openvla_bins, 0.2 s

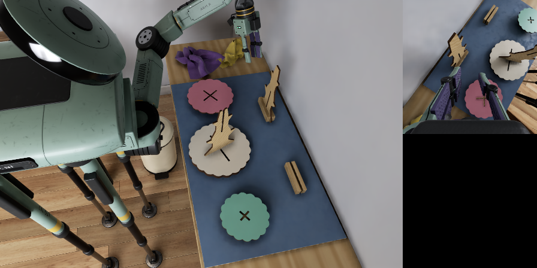R 190 -296 1066, 25 79 56, -72 54 -44, 36. Base. Camera 999, 0 -57 -82

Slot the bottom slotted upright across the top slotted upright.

138 124 143 121 147 140 86 128 128 128
